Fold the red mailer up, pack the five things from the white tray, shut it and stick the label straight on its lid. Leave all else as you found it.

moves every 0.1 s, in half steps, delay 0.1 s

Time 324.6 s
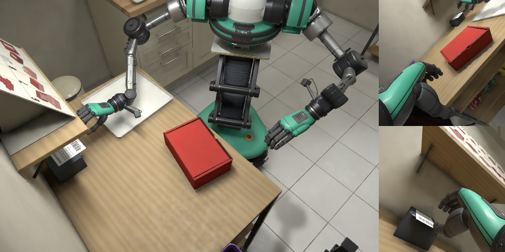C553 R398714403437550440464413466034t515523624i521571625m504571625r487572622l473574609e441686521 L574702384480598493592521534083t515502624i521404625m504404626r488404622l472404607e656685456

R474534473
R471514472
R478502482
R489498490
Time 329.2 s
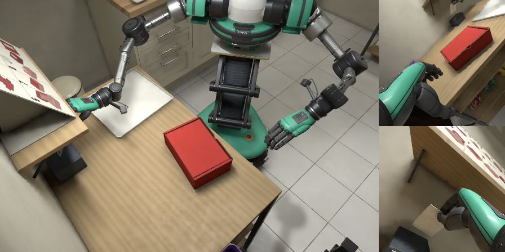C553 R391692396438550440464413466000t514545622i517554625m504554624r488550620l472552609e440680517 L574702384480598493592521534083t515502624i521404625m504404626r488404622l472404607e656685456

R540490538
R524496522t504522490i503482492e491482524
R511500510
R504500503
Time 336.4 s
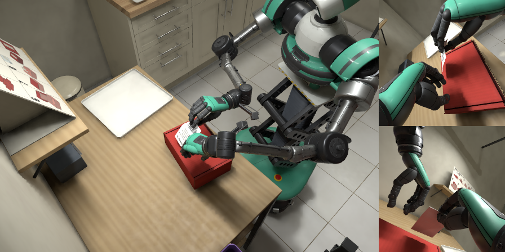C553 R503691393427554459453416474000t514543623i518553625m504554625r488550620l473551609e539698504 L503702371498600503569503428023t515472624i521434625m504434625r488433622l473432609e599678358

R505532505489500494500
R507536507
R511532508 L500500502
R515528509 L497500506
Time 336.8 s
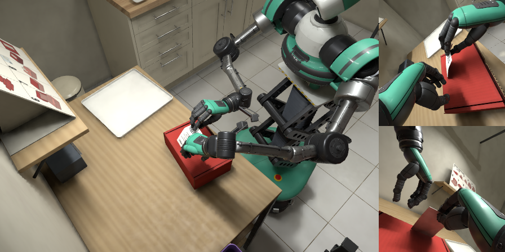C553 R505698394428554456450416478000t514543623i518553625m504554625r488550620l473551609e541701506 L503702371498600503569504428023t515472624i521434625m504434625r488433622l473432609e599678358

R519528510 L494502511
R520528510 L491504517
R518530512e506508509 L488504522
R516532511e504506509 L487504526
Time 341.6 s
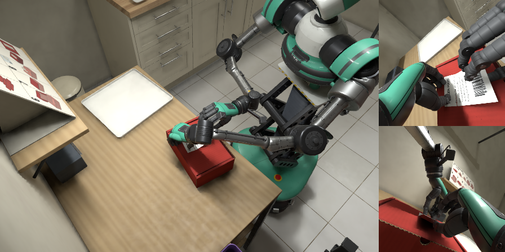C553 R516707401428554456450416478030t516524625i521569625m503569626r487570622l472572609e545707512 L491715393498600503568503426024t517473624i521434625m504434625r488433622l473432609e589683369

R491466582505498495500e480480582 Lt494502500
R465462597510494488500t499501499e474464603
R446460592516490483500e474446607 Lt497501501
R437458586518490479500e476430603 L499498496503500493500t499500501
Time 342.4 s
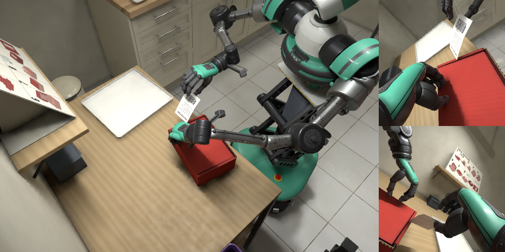C553 R500693435447576462438435457029t515525624i521569625m503569626r487570622l472572609e538686548 L495713394505600506567501426024t513474625i521434625m504434625r488433622l473432609e587681370

R491488515 L522522510t502499500
R498500502500500498500 L504522501
L498510500
Rt500500501 L498498498m500499501
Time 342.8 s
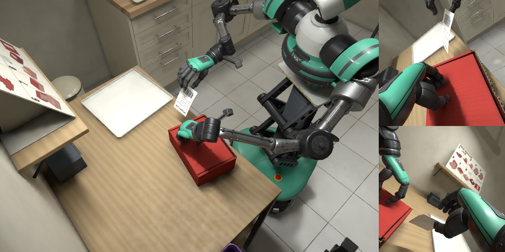C553 R498691439450579463437438453030t514524624i521569625m503569626r487570622l472572609e539681554 L500716397504600507567502426023t515473624i521434625m504435625r488433622l473432609e593685366

L502486500m500498501
Rt501500501 L524484513
Rt501500500 L554492529
L548510525m500501500
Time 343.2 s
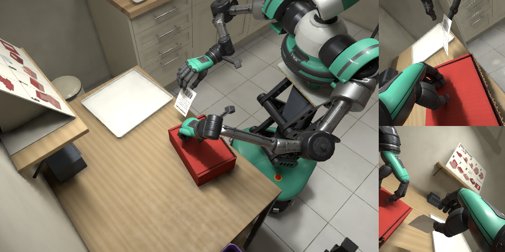C553 R497691439450579463436438453030t515524625i521569625m503569626r487570622l472572609e539681554 L505714400505600506567502426023t515472625i521434625m504433626r488433622l473432609e597687363

L520524512m500501500
L502522502500500498500
hold
hold
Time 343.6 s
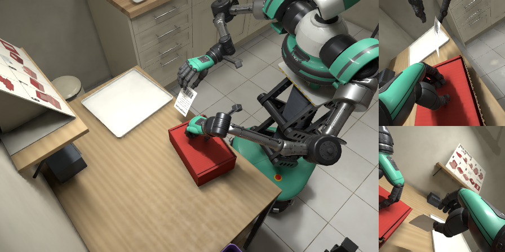C553 R498691439450579463437438454030t515524625i521569625m503569626r487570622l472572609e539681554 L508716401504600507567502426023t515473625i521434625m504435625r488433622l473432609e599688362

L500512498m499498501
hold
Rt500500499
Lm500498501
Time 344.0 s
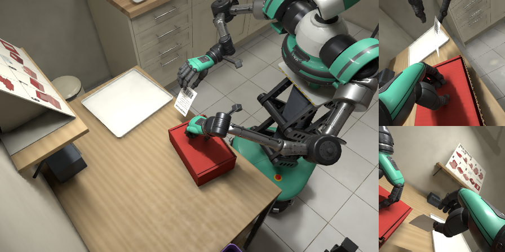C553 R498691439450579463437438454030t515524625i521569625m503569626r487570622l472572609e539681554 L508716401504600506567502426023t515473625i521434625m504435625r488433622l473432609e599688362

Lm500497501
hold
R496500497 Lm500497502
hold
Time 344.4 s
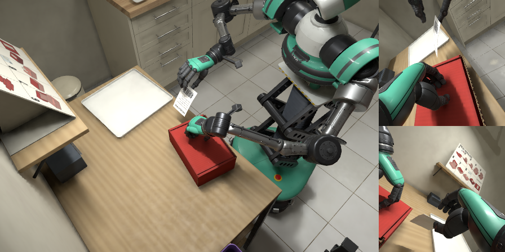C553 R498691439450579463437438454030t515524624i521569625m503569626r487570622l472572609e539681554 L508716401505600506567502426023t515472624i521434625m504435624r488433622l473432609e599688362

Rt500500501
hold
Lt501500499m499496502
hold
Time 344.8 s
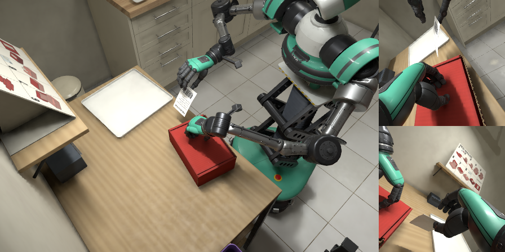C553 R498691439450579463437438454030t515524625i521569625m503569626r487570622l472572609e539681554 L508716401504600506567502426023t515473624i521434625m504435625r488433622l473432609e599688362

hold
Lt500501500i500499500m500496502
Lt500496500i500501500m500499501
Lt500492498i500504499m500500501
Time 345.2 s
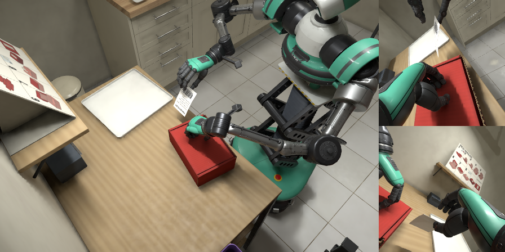C553 R498691439450579463437438454030t515524625i521569625m503569626r487570622l472572609e539681554 L508716401504600507567502426022t516472624i521434625m504435624r488433622l473432609e599688362

Rt500501500i500499501m501496500r500497500l500497500 L500508498t500490498i499505499m500501500
Ri500496501m501494500r500494500l500495500 L500498498t500494498
R501500496m500494500l500495500 L501484494t499507502i500497501m500498502
R503498484497502504500i500493500m500496500r500495500l500495500 L501468486500500500500
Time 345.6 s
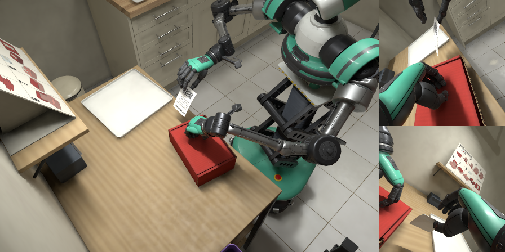C553 R497691439450579463436438454026t515525625i521567626m504565626r487565622l472568609e539681554 L508716401505600506567501426012t516464622i520438624m504436624r488433622l473432609e599688362

R508496469495504507500t500509498i500496498m500499499r500495500l500494500 L501456476500500502500m500498501
R511496451492508511500t501518495i499493497m500498498l500496500 L504456456497500504500
R514494436487510514500t502523492i499491496m500496497 L506458438497500506500
R515492430487510514500t502516495i500493498 L508468428497502506500
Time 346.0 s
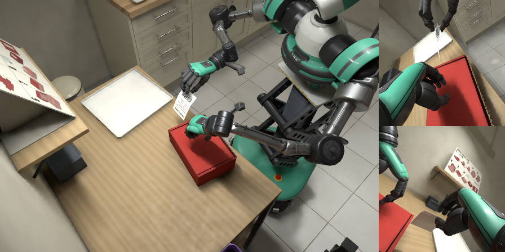C553 R499690428443572461439431461003t516541620i520557623m504560624r487560622l472562609e536688542 L508706392502600505567502426023t515472624i521434625m504434626r488433622l473432609e600684359

R516494428487510514500t501509497i500495499m500496499r500498500l500498500e493532419 L508476424497502506500
R517498430487510516500t500501501i500497500m500498501l500497500e497528418 L510482429497500506500
R519498430487508516500i500496499r500497500l500496500e503528419 L508484436497500506500
R521502431487508514500t499499501i500496499m500498500r500497500l500497500e509526418 L505492462
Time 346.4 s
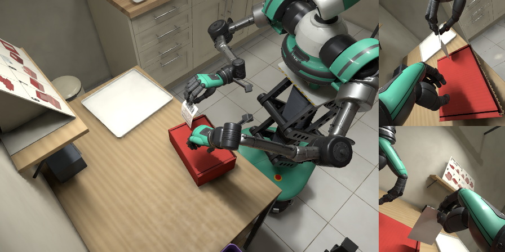C553 R502688413433561459445421472000t517544620i521556623m504558624r487558622l472559609e535694524 L509702376498600503567504426023t515472624i521434625m504434626r488433622l473432609e603681356

R523504431487508514500t499497501i500499500m500498500r500496500l500497500e513520419
R525506432t499496502i500500501m500499501 L500500500
R524506437497502504500t499495502i500502501
R515502462t500495502l500499500
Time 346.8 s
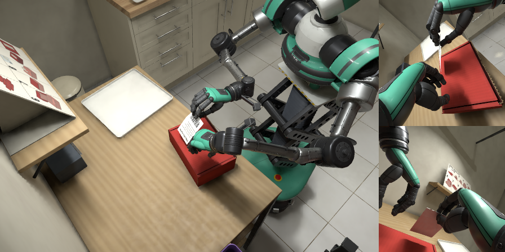C553 R507689398427554458449416479002t515540622i521556624m504557625r487554622l472556609e538698507 L509701374498600503566504425023t515472624i521434625m504434626r488433622l473432609e603680356

R507500487t500497501r500499500l500498500
Rt500498501
Rt500498501i500500501
hold
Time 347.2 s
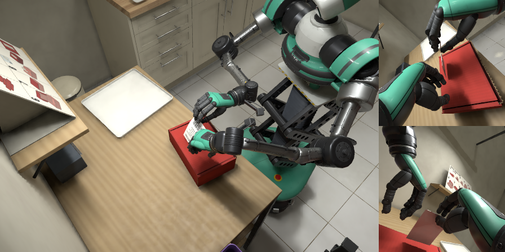C553 R508689396427554458450416480006t515536624i521557625m504557625r487553622l472555610e539698505 L509701375498600503566503425023t515472624i521434625m504434626r488433622l473432609e603680356

Rt500498500
Ri500501500
hold
R502500502
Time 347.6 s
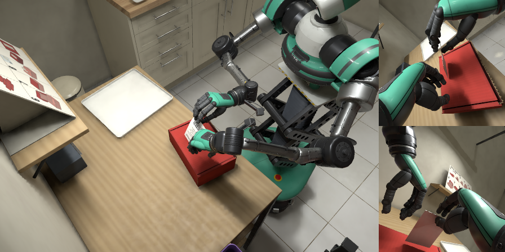C553 R508689396427554458450416480008t515535624i521558625m504557625r487553622l472554609e539698505 L509701374498600503566503425023t515472624i521434625m504434626r488433622l473432609e603680356

hold
hold
hold
R489500494
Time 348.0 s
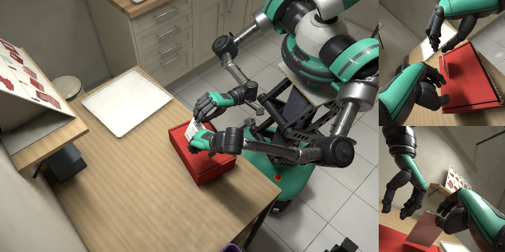C553 R508689396427554458450416480008t515534624i521558625m504557625r487553622l472554609e539698505 L509701374498600503566503425023t515472624i521434625m504434626r488433622l473432609e603680356

R480502486
R486510489 L500500500
R498520498
R511522506t500498501i500503500m500505500r500509500l500507500e501504506
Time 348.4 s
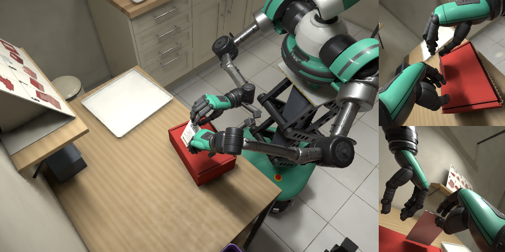C553 R505692394427554458449416480008t515534624i521558625m504557625r487553622l472554609e539699504 L509701374498600503566503425023t515472624i521434625m504434626r488433622l473432609e603680356

R520520512t500497501r500507499l500506500
R522520514r500507500l500506500
R522524512l500504500
R520526512t500499500l500503500
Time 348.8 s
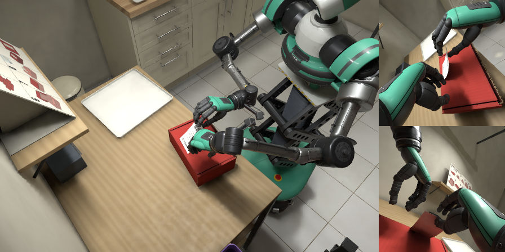C553 R510697397427554458449416480015t515532625i521561625m504562625r487561622l472562610e540701507 L509701374498600503566503425023t515472624i521434625m504434626r488433622l473432609e603680356

R518526512 L499500504
R516528511 L494502511
R513530509 L490506519
R511530508 L490506520
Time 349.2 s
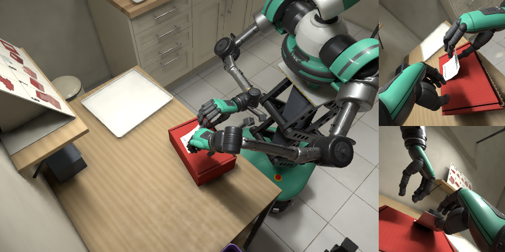C553 R513702399427554458449416480015t515531625i521561625m504562625r487562622l473564610e542703508 L509702376498600503566504425023t515472624i521434625m504434626r488433622l473432609e603681356

R509532508e505506507 L490508520
R507532505t500501500e503504505 L490508520
R506530503 L490506520
R504524503 L493504515
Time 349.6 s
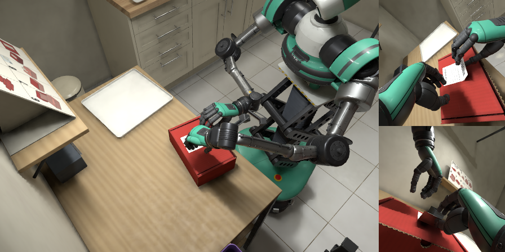C553 R515710400427554458449416480014t515532625i521561625m504562625r487562622l473564610e544705510 L506704381498600503566503425023t515472624i521434625m504434626r488433622l473432609e600682358

R504516503 L496502509
R500510500t499498500 L497502504
hold
Rt499497500 L498500500
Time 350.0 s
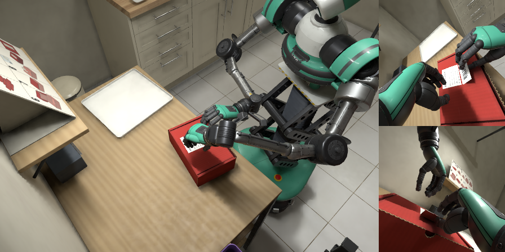C553 R515712401427554458449416480014t515533624i521561625m504562625r487562622l473564610e544706510 L506704382498600503566503425023t515472624i521434625m504434626r488433622l473432609e600682359

hold
hold
R500498502
R499498504t500499501
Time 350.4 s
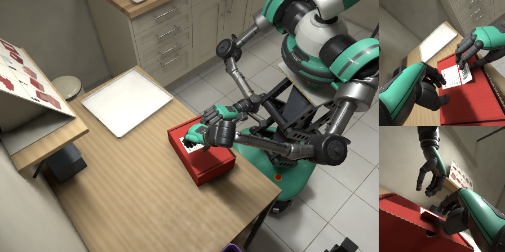C553 R515712401427554458449416480015t515532624i521561625m504562625r487562622l473564610e544706510 L505704382498600503566503425023t515472624i521434625m504434626r488433622l473432609e600682359

R497500504
R497500504
hold
Rt498500500
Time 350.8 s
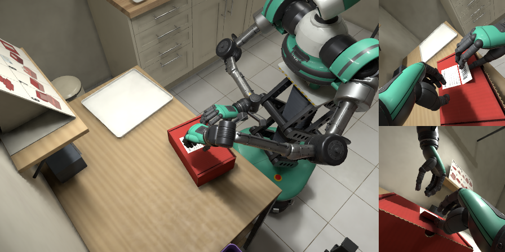C553 R515712401427554458449416480015t516532625i521561625m504562625r487562622l473564610e544706511 L505704382498600503566504425023t515472624i521434625m504434626r488433622l473432609e600682359

hold
hold
L491502525500500498500
Rt500501500 L482504550503500494500
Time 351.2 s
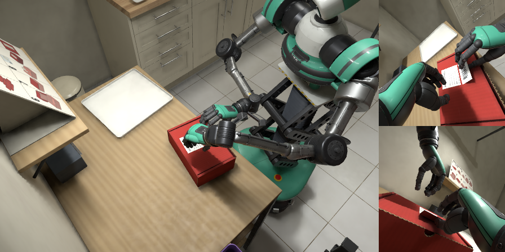C553 R515712401427554458449416480015t514532625i521561625m504562625r487562622l473564610e544706511 L505704383498600503567503425023t515472624i521434625m504434626r488433622l473432609e600682359

L479508559503502493500e472496519
Rt501500500 L481512555503502493500e474498519
L487530538503500494500e482508519
L492546519503500494500
